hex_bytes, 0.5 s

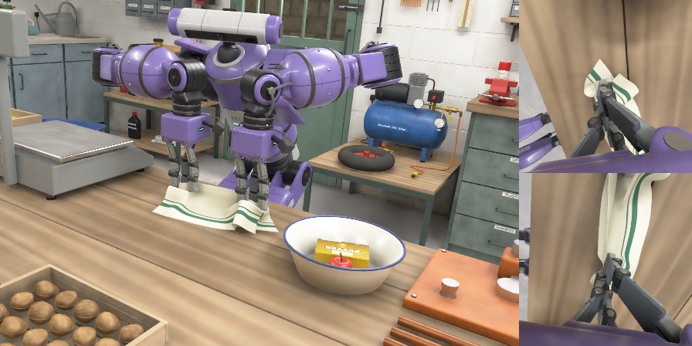R -147 404 1114, 0 100 0, -47 0 -88, 0. L 13 404 1034, 0 100 0, -47 0 -88, 0. Camera 1264, 2 31 95, 100 -7 0

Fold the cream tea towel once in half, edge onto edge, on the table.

80060A90F800800800FFF80061190A800800800FFF
